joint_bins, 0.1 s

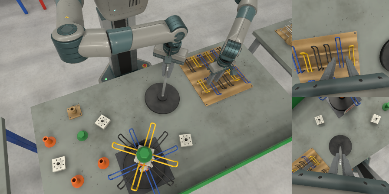R joints 100 13 -93 99 -81 87 -49, 554 30 236, 0 0 -100, -72 -70 0, 14. L joints 81 52 -95 102 -98 79 50, 592 325 51, 0 0 -100, 0 -100 0, 38. Torso joints 723. Base. Camera 975 -267 944, -43 20 -88, 40 92 1

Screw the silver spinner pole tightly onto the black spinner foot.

131 128 124 128 130 125 172 0 128 128 128 128 128 128 128 75 128 128 128 128
